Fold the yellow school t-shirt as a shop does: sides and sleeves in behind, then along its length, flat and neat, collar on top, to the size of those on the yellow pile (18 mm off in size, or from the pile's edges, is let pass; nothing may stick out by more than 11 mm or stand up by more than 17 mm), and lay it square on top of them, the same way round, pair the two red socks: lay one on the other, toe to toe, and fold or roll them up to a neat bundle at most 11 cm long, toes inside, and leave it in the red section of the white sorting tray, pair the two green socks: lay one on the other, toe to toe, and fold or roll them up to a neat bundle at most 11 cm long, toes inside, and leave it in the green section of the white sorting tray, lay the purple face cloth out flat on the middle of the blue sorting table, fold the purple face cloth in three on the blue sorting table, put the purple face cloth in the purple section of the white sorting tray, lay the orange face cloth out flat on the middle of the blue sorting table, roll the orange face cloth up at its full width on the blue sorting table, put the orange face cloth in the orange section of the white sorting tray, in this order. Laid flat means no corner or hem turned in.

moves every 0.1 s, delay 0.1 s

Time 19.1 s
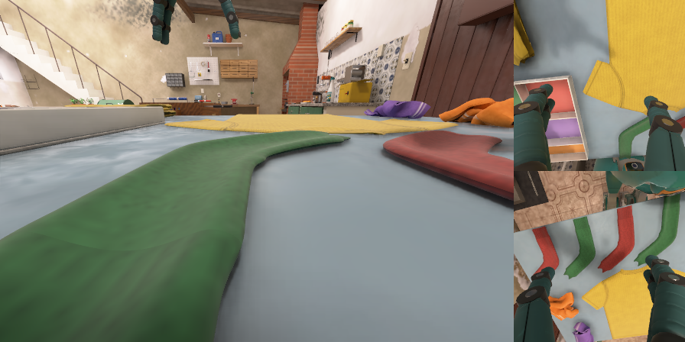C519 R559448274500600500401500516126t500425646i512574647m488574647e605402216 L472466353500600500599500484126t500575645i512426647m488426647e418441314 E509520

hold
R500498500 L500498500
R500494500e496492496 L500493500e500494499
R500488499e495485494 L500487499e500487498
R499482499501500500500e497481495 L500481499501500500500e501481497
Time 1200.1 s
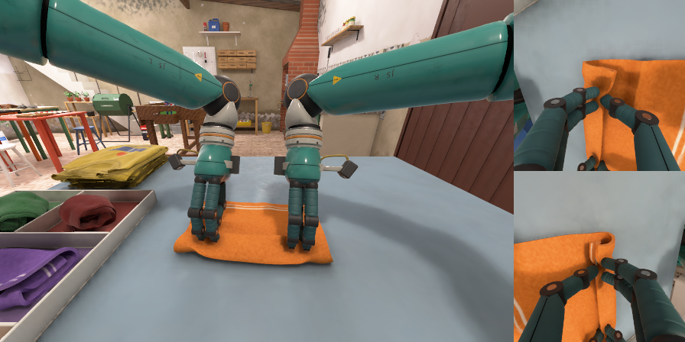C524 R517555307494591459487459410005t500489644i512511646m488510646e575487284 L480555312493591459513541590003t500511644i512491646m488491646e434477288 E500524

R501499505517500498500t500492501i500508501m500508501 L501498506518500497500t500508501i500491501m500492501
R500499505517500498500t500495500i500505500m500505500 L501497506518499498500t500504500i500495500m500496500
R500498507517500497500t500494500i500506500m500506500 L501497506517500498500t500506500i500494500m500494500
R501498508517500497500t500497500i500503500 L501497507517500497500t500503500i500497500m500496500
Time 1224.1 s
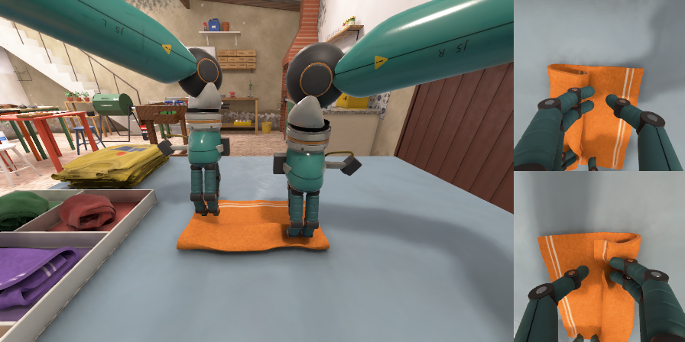C524 R518554318500599510499510401029t500476645i512523647m488523647e584476283 L477554328501599486501514599013t500517645i512487647m488487646e427468287 E500524

L500511502498500500500t500496500
L500507500t500499500i500501500m500501500
L501503500500500500500t500496499i500504499m500504499
Lt500499500i500501500m500501500
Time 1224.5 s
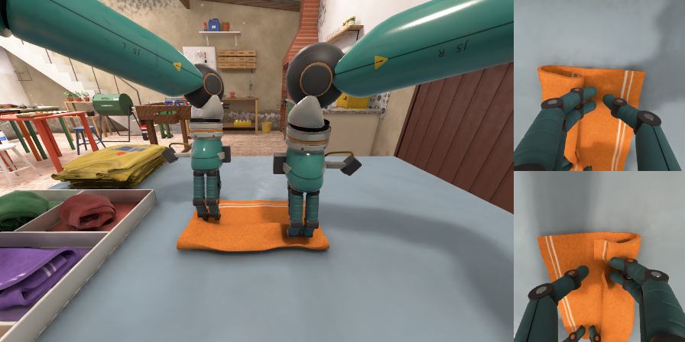C524 R518554318500599510499510401029t500476645i512523647m488523647e584476283 L477556328501599484501516599007t500513645i512489646m488489646e429471288 E500524

L500501500t500497499i500503499m500503499
Lt500494498i500505498m500505498
Lt500493498i500506498m500506498
Lt500495498
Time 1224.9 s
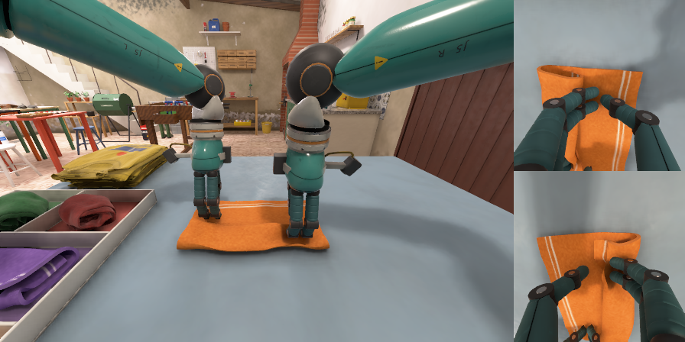C524 R518555318500599510499510401029t500476645i512523647m488523647e584476283 L477557328500599484501516599000t500507643i512494645m488494645e429471288 E500524

L500501500t500505503i500496502m500496502
R500500500 L500500500t500506503
Lm500495502
Rm500502500
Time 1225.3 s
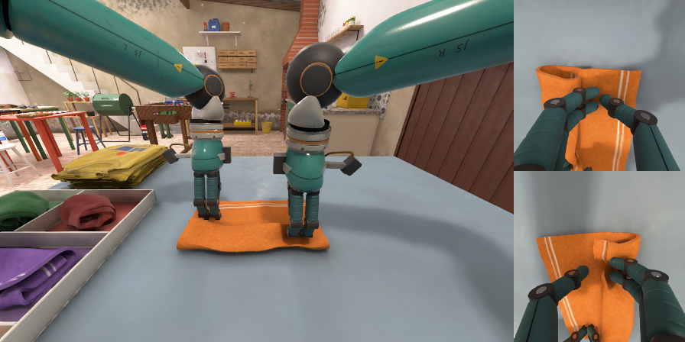C524 R518554318500599510499510401029t500476645i512523647m488523647e584476283 L477557328500599484501516599002t500510645i512491647m488491646e429471288 E500524

Lt500504501
Li500499500
Lt500504501m500499500
L500501499t500505501i500498500m500498500
Rm500501500 L501501498i500499500m500499500
L501502497500501501500t500509501i500495500m500495500
L501502497502501501500t500506502i500498500m500498500
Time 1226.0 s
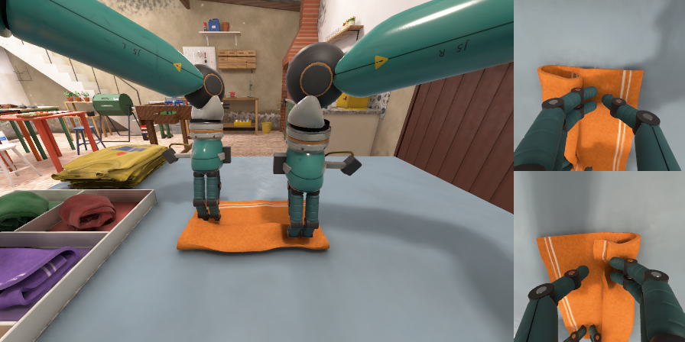C524 R518554318500599510499510401030t500476645i512523647m488523646e584476283 L477557328500599484501516599007t500513645i512489647m488489647e429471288 E500524

L501502496503500500500t500512501i500493500m500494500
L500502496503500500500t500509502i500498500m500498500
Ri500500501 L500502496503500500500t500514501i500493500m500493500
Rm500500501 L500502497502500500500t500510501i500498500m500497500
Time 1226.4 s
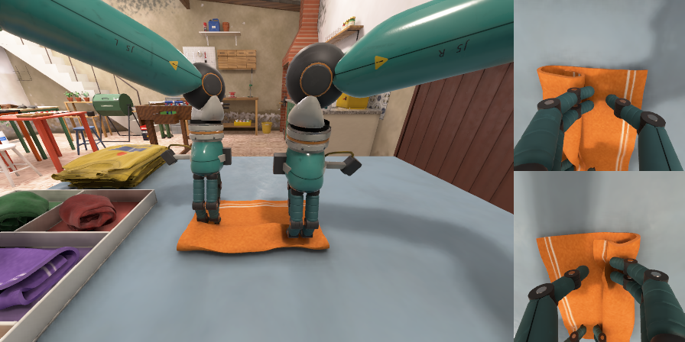C524 R518554318500599510499510401030t500476645i512523647m488523646e584476283 L478557326500599488501512599018t500519645i512484647m488484647e426468287 E500524

L500502497502500500500t500514501i500493500m500493500
L499502497t500511501
L499502497
Ri500500499
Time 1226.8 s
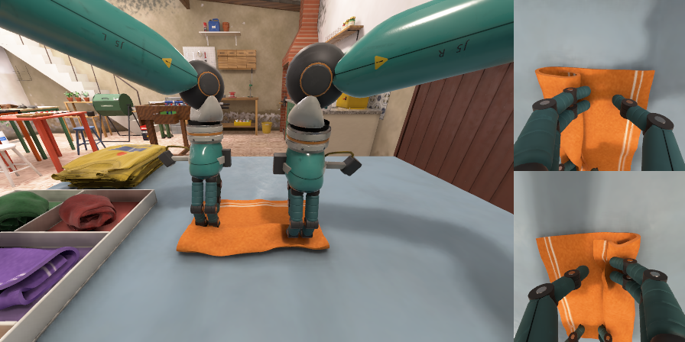C524 R518554318500599510499510401029t500476645i512523647m488523647e584476283 L478556325500600491502509600035t500529645i512478647m488478647e425467287 E500524

L499503500500500500500t500499500i500503499m500503499
Rm500501500 Lt500493499i500506499m500506499
Lt500490498i500508498m500508498
hold
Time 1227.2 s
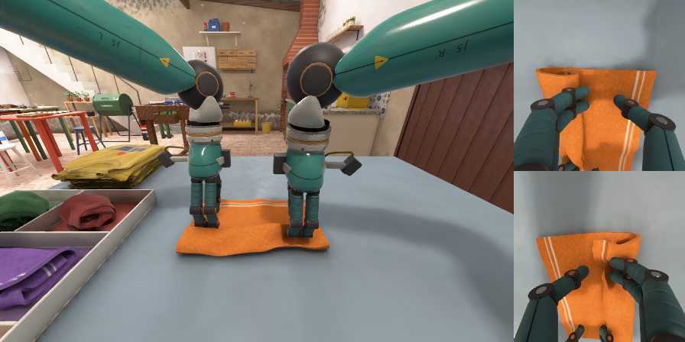C524 R518554318500599510499510401029t500476645i512523646m488523647e584476283 L478557325500600492502508600032t500528645i512479646m488479646e425467287 E500524

L500501499i500504499m500504499
Lt500499500i500502500m500502500
Lt500501501i500500501m500500501
hold
L500501500t500503501i500496501m500496501
L500502500501500500500t500504502i500493501m500493501
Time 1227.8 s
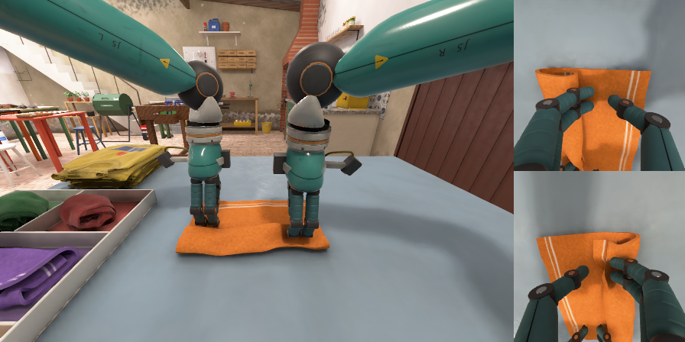C524 R518554318500599510499510401030t500476645i512523646m488523647e584476283 L477557325500600491501509600019t500521644i512484646m488484646e425467287 E500524

L500502499t500511502i500485501m500485501
L500501498t500512502
Lt500513501
L500502500500500500500t500511501m500496500
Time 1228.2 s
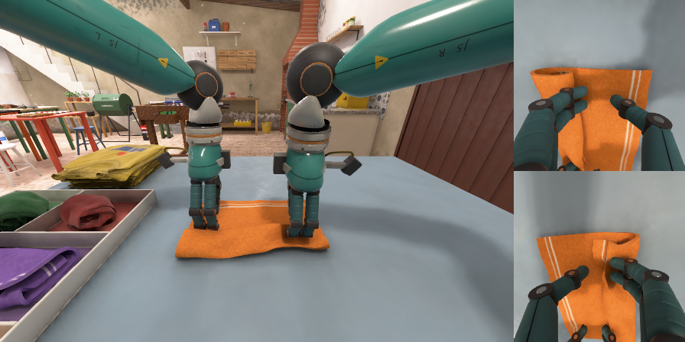C524 R518554318500599511499511401030t500476645i512523646m488523647e584476283 L478557324500600493502507600039t500528645i512471647m488471647e424467287 E500524

L499502500t500509501i500498500
Lt500507501
Ri500500501 L499502501500500500500t500506501
L499501501t500501501i500501500m500501500
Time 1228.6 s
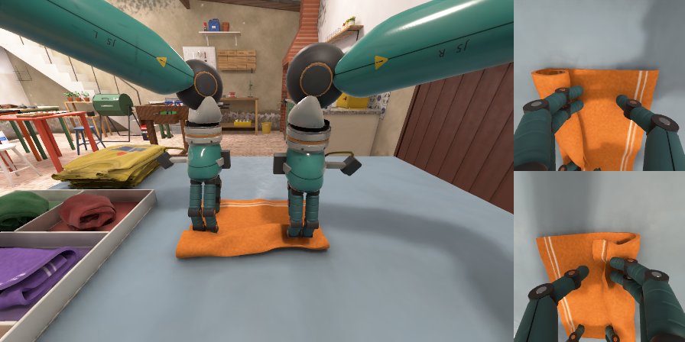C524 R518554318500599510499510401030t500476645i512523646m488523647e584476283 L478557324500600493502507600047t500534645i512469647m488469647e424467287 E500524

L500495502502500500500t500498500i500503499m500503499
L500489502504499500500t500494499i500505499m500505499
L500485495506499500500t500491499i500507499m500507499
L500485484506500500500t500494500i500504500m500504500
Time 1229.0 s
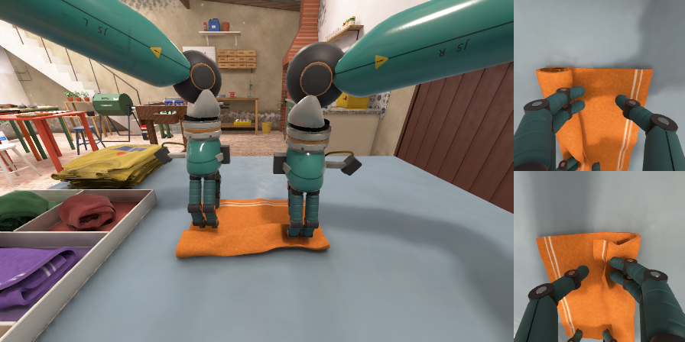C524 R518554318500599510499510401030t500476645i512523647m488523647e584476283 L478553323500600499501501600038t500529645i512473646m488473646e422463286 E500524

L500490474506500500500t500500501i500500501m500499501
Ri500499499 L501495467506500500500t500502501i500498501
L501501464507500500500
L500504465509500500500t500501500i500498500
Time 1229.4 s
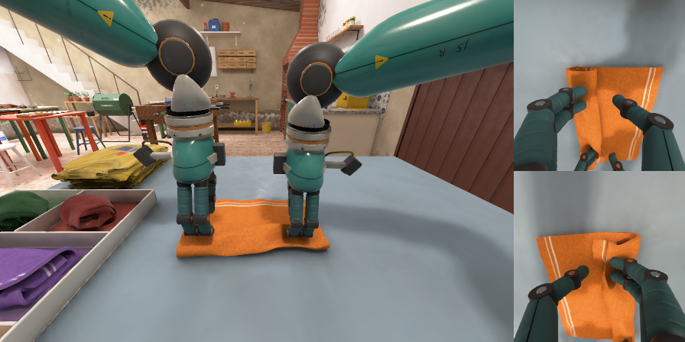C524 R518554318500599510499510401029t500476645i512523647m488523647e584476283 L478550311500600509501491600037t500528645i512474647m488473647e416456284 E500524

L499507475510500500500t500501500m500499500
L499508486510500500500
L499508493510500500500e503500501
L500506497509500500500
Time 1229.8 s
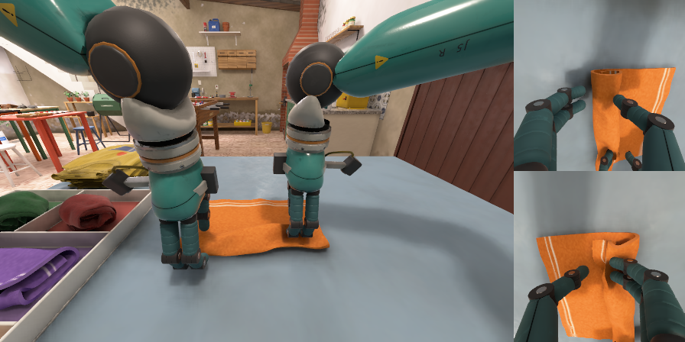C524 R518554318500599510499510401029t500476645i512522646m488523647e584476283 L477553304500597524501476597039t500529645i512472647m488472647e415455283 E500524

L500505498507500500500
Rm500499500 L500505499505500500500
Ri500501500
L500501500501500500500
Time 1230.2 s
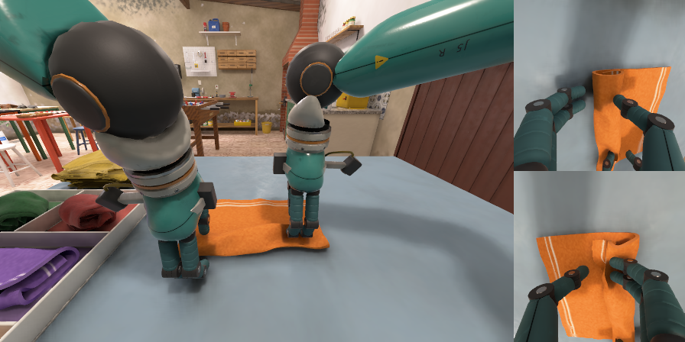C524 R518554318500599510499510401029t500476645i512522646m488523647e584476283 L478555303501595532501468595039t500529645i512472647m488472647e416456284 E500524

hold
hold
L500502501494500501500t500499500m500501500
Rm500501500 L500503502488500501500t500496499i500503499m500503499
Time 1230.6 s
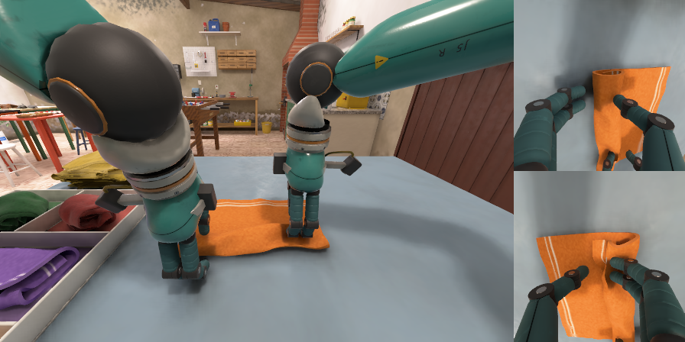C524 R518554318500599510499510401029t500476645i512523646m488523647e584476283 L478555303500595531501469595039t500529645i512472647m488472647e416456284 E500524

L501502503486500500500t500498500i500502500m500502500
Ri500500501 L501502502488500500500t500497500i500502500m500503500
L501501501492500500500t500500501m500501500
hold
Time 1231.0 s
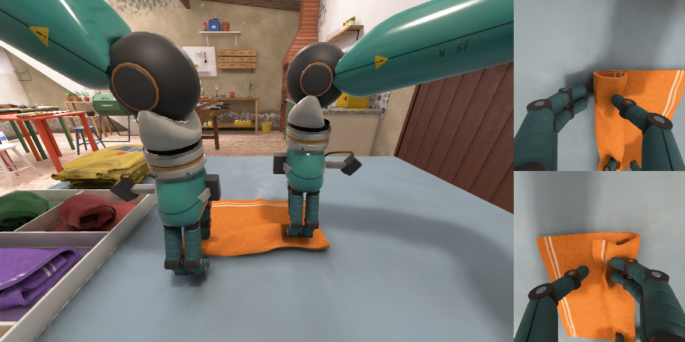C524 R518554318500599510499510401030t500476645i512523647m488523646e584476283 L478556304500599513501487599034t500526645i512474646m488475647e417457284 E500524

Lt500501500m500499500
hold
R500500500t500503500i500497499m500497500
R501496501497500500500t500502500i500496499m500498500
R501492503495500500500t500502500i500496499m500497500
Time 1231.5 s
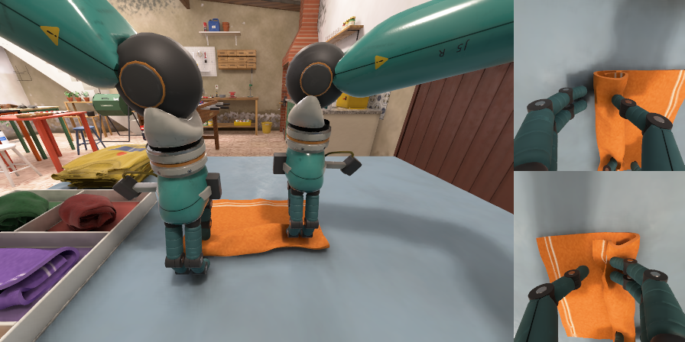C524 R518554318500600510499510400027t500478645i512522647m488522646e584476283 L478556304500599512501488599035t500527645i512474646m488474646e417457284 E500524

R502492507492500500500t500504500i500495500m500495500
R502495510490500499500i500496500
R503500515488500500500t500504500i500496500m500495500
R504503518489500500500t500504500i500495500m500495500
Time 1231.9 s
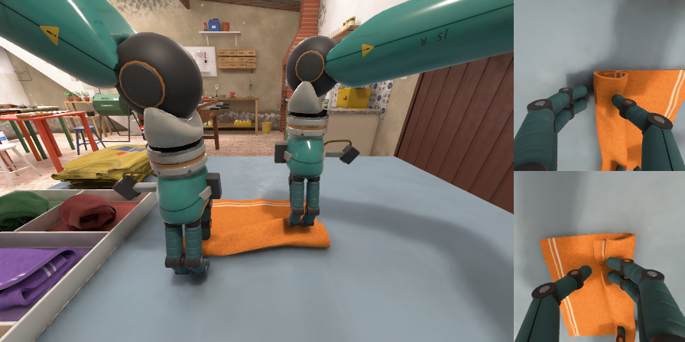C524 R519551321500600497499497400019t500481645i512517646m488518646e579476285 L478556304499599512501488599035t500527645i512474646m488474646e417457284 E500524

R504508514492500500500t500504500m500495500
R502511508495500500500t500504500i500496500m500495500
R501512503497500500500t500499500i500499500m500499500
R500509500498500500500t500503499i500497499m500497499
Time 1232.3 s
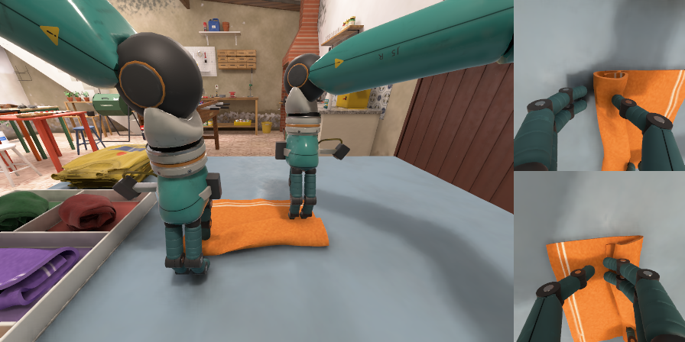C524 R520555326500599485498485401009t500486645i512512646m488512647e574480285 L478556304499599512501488599035t500527645i512474646m488474646e417457284 E500524

R500505499t500502500i500499500m500499500
Ri500499500m500498500
Rt500504499i500497499m500496499
Rt500507497i500494498m500493498
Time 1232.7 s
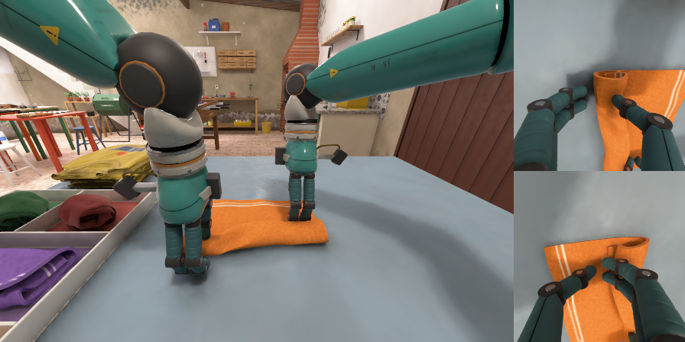C524 R520556326500599484499484401006t500488645i512511646m488511646e573480285 L478556304500599512501488599035t500527645i512474646m488474646e417457284 E500524

Ri500494498
hold
Rt500501500i500498500m500499500
Rt500499501i500500501m500501500
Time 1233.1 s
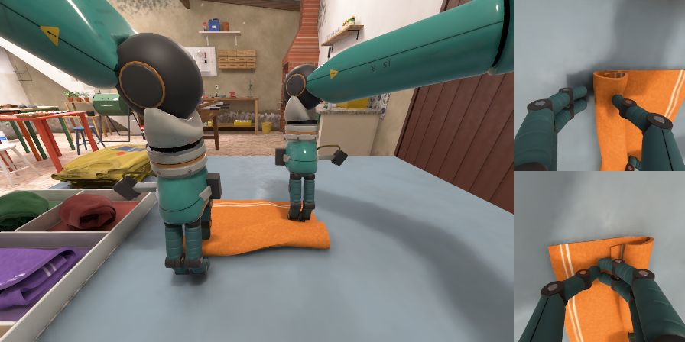C524 R520557326500599484498484401000t500494642i512506644m488505645e573481285 L478556304500599512501488599035t500527645i512474646m488474646e417457284 E500524

R500501500t500494503i500505502m500506502
R500502500
R500500500
Rt500496502 Lt500501501
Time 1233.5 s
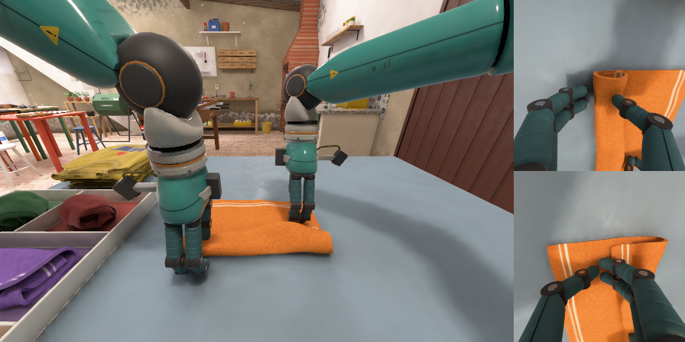C524 R520557326500599484498484401001t500491644i512509646m488509646e573481285 L478556304500599512501488599035t500527645i512474646m488474646e417457284 E500524

Rt500496502
Rt500496502
hold
Rt500496502
R500499500t500494502i500503500m500502500
R501494499502500500500t500493502
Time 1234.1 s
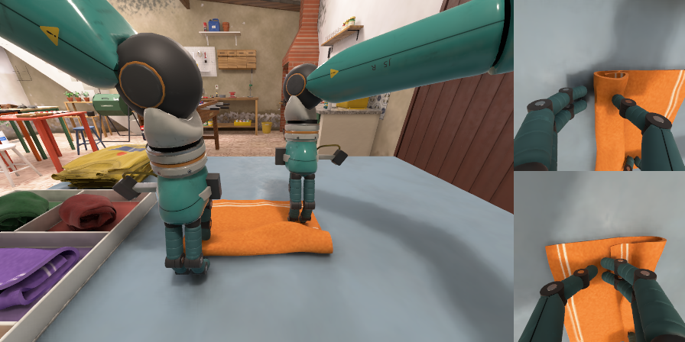C524 R520557326500599484498484401004t500489645i512510646m488511647e573480285 L478556304500599512501488599036t500527646i512474646m488474646e417457284 E500524

R502489497503500500500t500488501i500508500m500507500 Lt500500499
R503486493503500500500t500486500i500511500m500511500
R504486488502500500500t500493499
R506489482t500498499
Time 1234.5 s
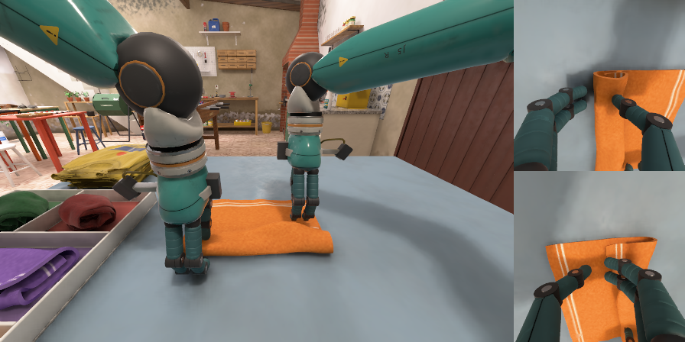C524 R521552323500599488498488401026t500475647i512519646m488518647e579476285 L478556304500599512501488599035t500527645i512474646m488474646e417457284 E500524

R506492478t500498499i500506500m500506500
R505496476t500490499i500512500m500512500
R505500477t500490500m500511500 L500500500
R505505478498500500500
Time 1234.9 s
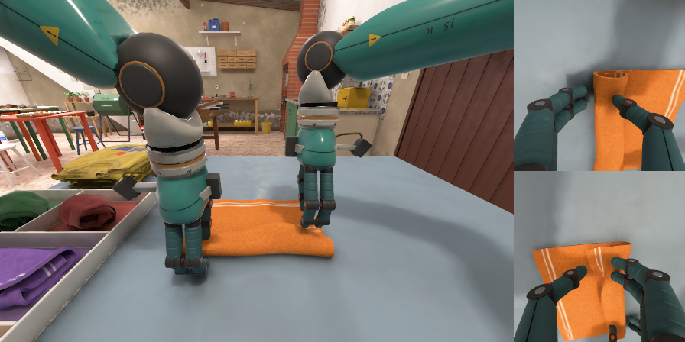C524 R523549314500599489498489401042t500469645i512529646m488528647e586474282 L478556304500599512501488599035t500527645i512474646m488474646e417457284 E500524

R504508482499500500500t500497500i500504500m500504500
R502510489501500500500
R501511495503500500500t500499500 Lt500500501
R500511498503500500500m500501500
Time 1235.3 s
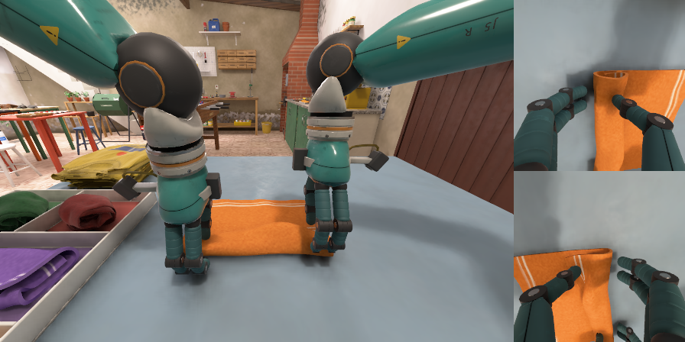C524 R525552308500599490498490401052t500465645i512534646m488534647e590476281 L478556304500599512501488599035t500527645i512474646m488474646e417457284 E500524

R500508499503500500500
R500504500
hold
hold
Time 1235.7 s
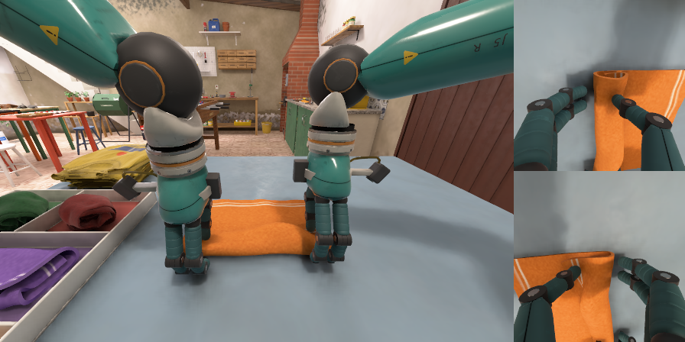C524 R525555307500600493498493400053t500464646i512534646m488534647e590477281 L478556304500599512501488599035t500527646i512474646m488474646e417457284 E500524

hold
hold
R500501500
Rt500499500
Lt500500499
R500501500
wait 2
Rt500503500i500497500m500497500
R500500502498500500500i500498500m500498500
R500500505496499500500t500502500m500498500
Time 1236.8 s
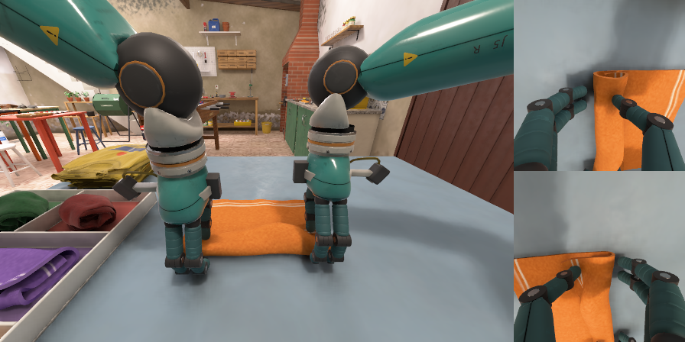C524 R525555308500600492498492400050t500466645i512533646m488533647e590477281 L478556304500599512501488599035t500527645i512474646m488474646e417457284 E500524

R500500506495499500500t500505500i500495500m500495500
R500500506494500500500t500508500i500492500m500492500
R500501506494500500500t500504500i500490500m500495500 Lt500500501
R500502506493500500500t500507500i500493500m500493500
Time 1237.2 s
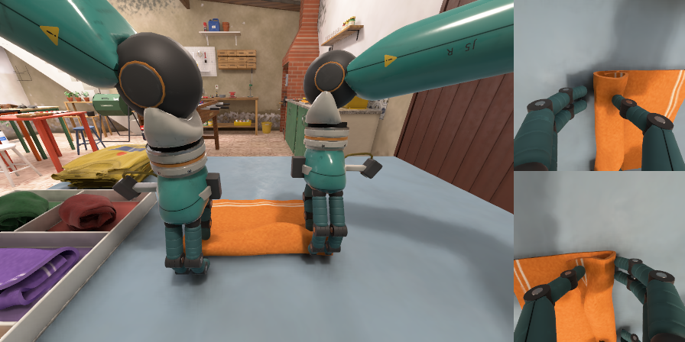C524 R525555310500599484499484401036t500473645i512526646m488527647e587478282 L478556304499599512501488599035t500527645i512474646m488474646e417457284 E500524

R500502506493500500500t500504500i500495500m500495500
R500502505493500500500t500506501i500493500m500492500
R500502505493500500500t500508501i500495500m500490500
R500503505493500500500t500506501i500493500
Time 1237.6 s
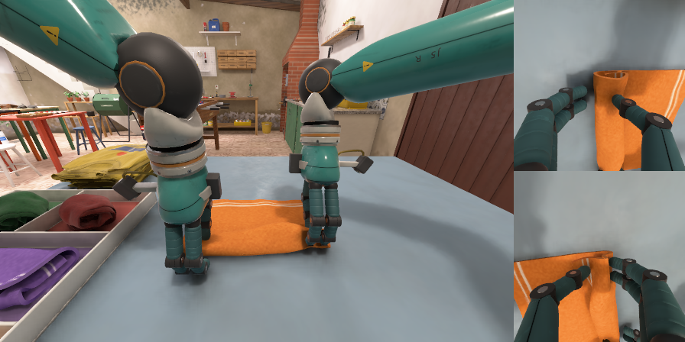C524 R525555313500597474499474403021t500481645i512519647m488519647e582480283 L478556304499599512501488599035t500527646i512474646m488474646e417457284 E500524

R500503505492500500500t500504500
R500503504492500500500t500504500i500495500m500494499
R500503503494500500500t500504501i500495500m500494500
Ri500495500m500494500
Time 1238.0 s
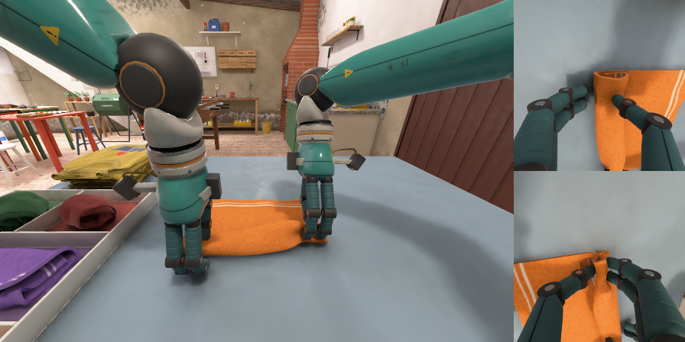C524 R525555314499593464499464407010t500488645i512515647m488514647e577482284 L478556304499599512501488599035t500527646i512474646m488474646e417457284 E500524

R501503501t500504501i500494500m500494500 Lt500499499
Rt500505500i500493499m500492499
Rt500506500i500493499m500496499
Rt500503499i500496499m500494498
R501504499t500507496i500492497m500491496
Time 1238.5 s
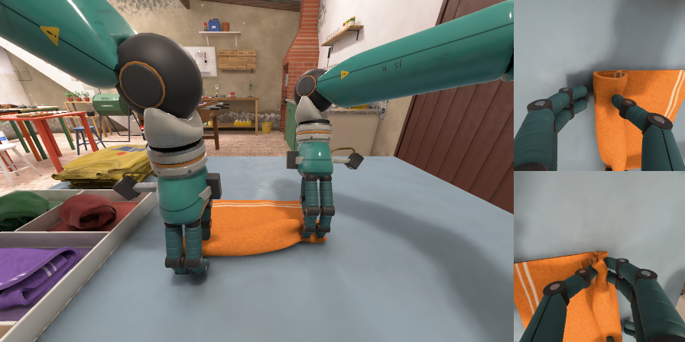C524 R524555315499593464499464407006t500490647i512513648m488514649e576482285 L478556304500599512501488599035t500526645i512474646m488474646e417457284 E500524

R502502498500500499500t500510495i500489496m500487495
R503500497499500499500t500511495i500489496 Lt500501500
R502497496495500499500
R501495496491500500500
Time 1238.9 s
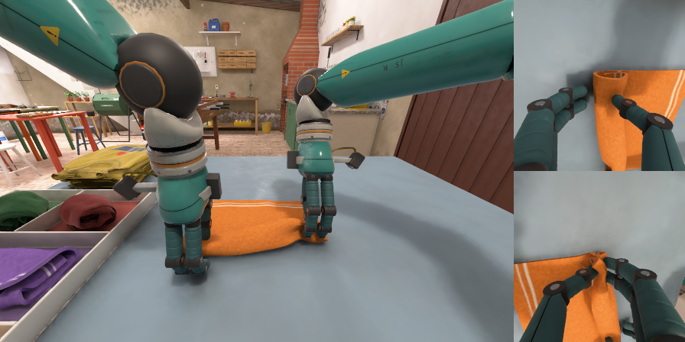C524 R525554313500592461499461408003t500491646i512512648m488510647e576482285 L478556304500599512501488599035t500527645i512474646m488474646e417457284 E500524

R500493495490500500500 Lt500500501
R500493494490501500500
R500494493489500500500
R501496493489500500500
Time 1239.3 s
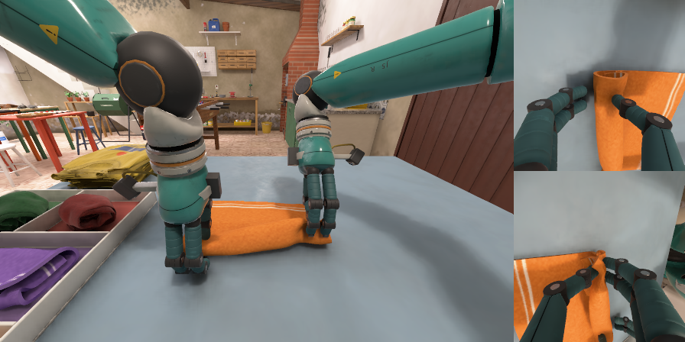C524 R525551311499585447499447415003t500491646i512512648m488510647e571483285 L478555304500599512501488599035t500526646i512474646m488474646e417456284 E500524

R500497495490500500500
R500498496492500500500
R499499498495500500500
R500500499
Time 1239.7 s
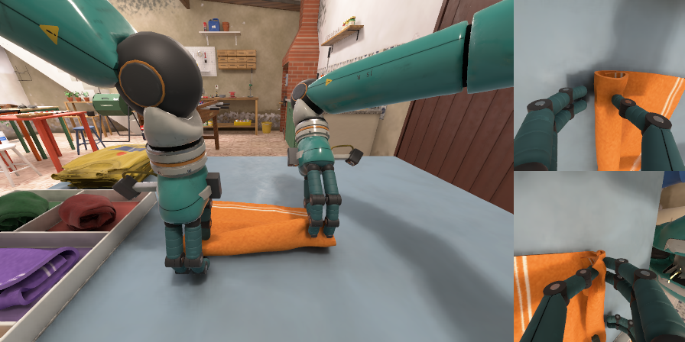C524 R525550309499578438499438422003t500492645i512512648m488510648e566485285 L478556304500599512501488599035t500526646i512474646m488474646e417457284 E500524

Lt500501500
hold
hold
R499501501503500499500
R498501503506500499500
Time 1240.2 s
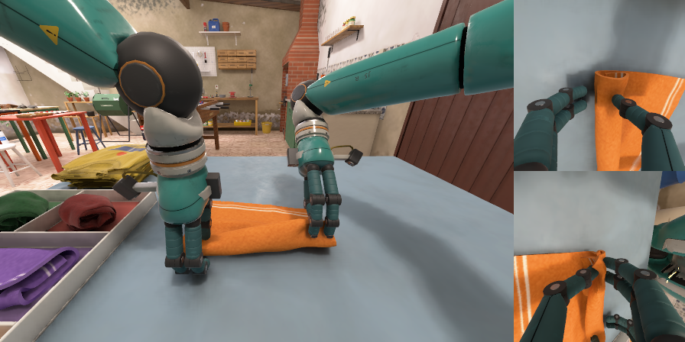C524 R525550309499578438499438422003t500492645i512512648m488510648e567485285 L478556304500599512501488599035t500527646i512474646m488474646e417457284 E500524

R498502504509500500500 Lt500500499
R499506504512500500500
R499507505513500500500
R500508506513500500500
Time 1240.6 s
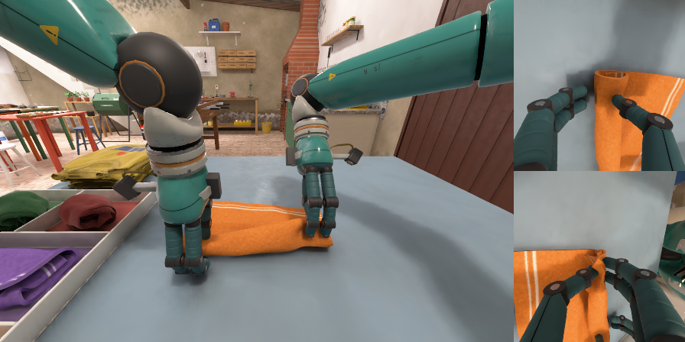C524 R524552310500587450498450413003t500491646i512512648m488510648e573483285 L478556304500599512501488599035t500527645i512474646m488474646e417457284 E500524

R500506507513500501500
R501504507511500500500
R501503506509500500500 Lt500500501
R500502504507500500500
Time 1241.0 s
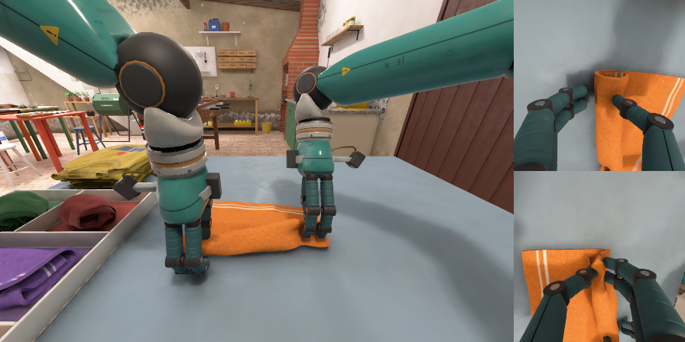C524 R524554314500594466499466406003t500491646i512512647m488510647e578481284 L478556304500599512501488599035t500527645i512474646m488474646e417457284 E500524

R500501502
R500501501
hold
hold
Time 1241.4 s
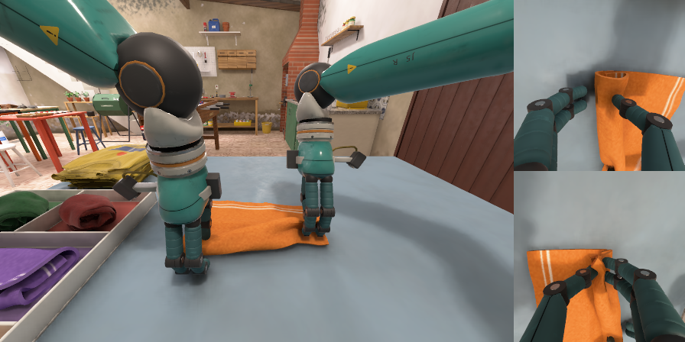C524 R524555315500595470498470405003t500491646i512512647m488510647e579480284 L478556304500599512501488599035t500527646i512474646m488474646e417457284 E500524

R500503499503500500500t500510496
R500505498506500500500t500505498i500494498m500495498
R500505496510500500500t500498499i500500499m500501499
R500505495512500500500t500496499m500502499
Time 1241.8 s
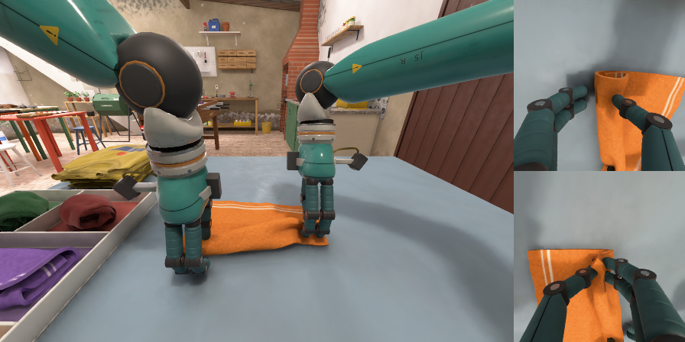C524 R524555314500598478498478402004t500489646i512511647m488510647e582479283 L478556304500599512501488599035t500527646i512474646m488474646e417457284 E500524

R500504494511500500500t500492499i500506499m500507499
R500504494509500500500t500495499i500505500m500506500
R500504494505500500500t500491500i500511501m500512501
R500503494503500500500t500492500i500512502m500512502
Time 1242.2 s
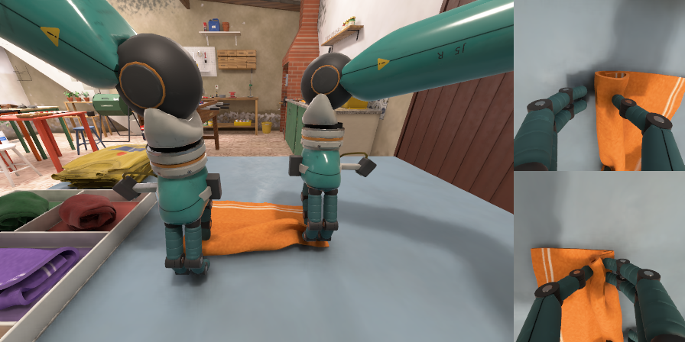C524 R524556313500600491499491400015t500482645i512513645m488515645e587477282 L478556304500599512501488599035t500527646i512474646m488474646e417457284 E500524

R501503495t500492500i500516502m500514501
R501503496501500500500t500497500i500515502m500511501
R501503496t500500501i500513502
Rt500502500i500502502m500499500
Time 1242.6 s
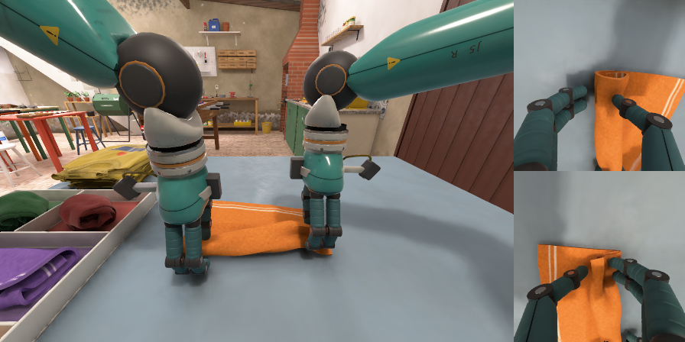C524 R524556311500600493499493400033t500475645i512524645m488528646e588477282 L478556304500599512501488599035t500527646i512474646m488474646e417457284 E500524

Rt500505498i500495500m500492499 Lt500499499
Rt500508497i500492499m500489498
hold
Ri500495500
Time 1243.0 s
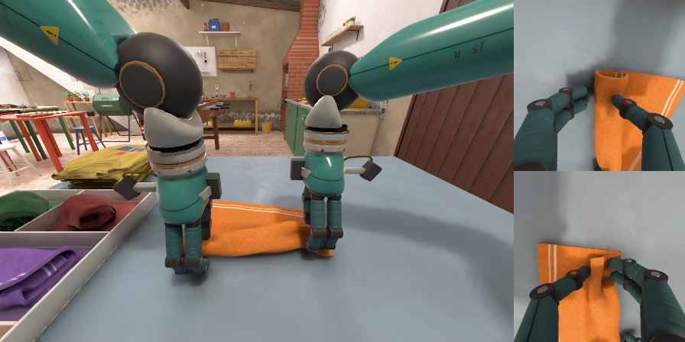C524 R524556311500600493499493400019t500482643i512518644m488520645e588477282 L478556304500599512501488599035t500526645i512474646m488474646e417457284 E500524

Rt500502500
Rt500500501i500499501m500498500
Rt500499501i500500501 Lt500501500
R501501502498500500500t500496502i500503502m500501501 Lt500501501
R501498503495500500500t500491501i500509502m500507501
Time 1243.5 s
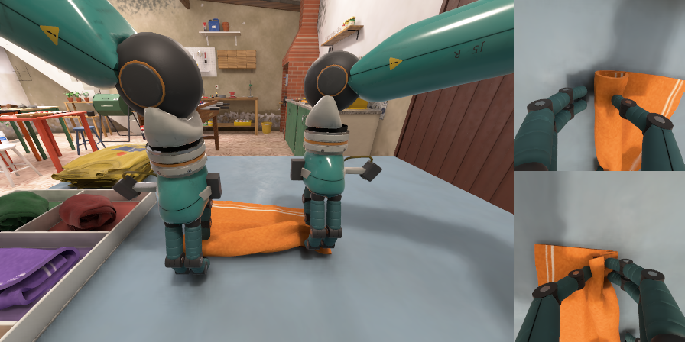C524 R524556311500600493499493400017t500483644i512516644m488519645e588477282 L478556304500599512501488599035t500526645i512474646m488474646e417457284 E500524

R500492506494500500500t500487501i500513502m500510501
R499487508493500500500t500501501i500500502m500498501
R499485512495500500500t500504500i500498500m500497500
R498488516497500500500t500501500i500498500m500498500
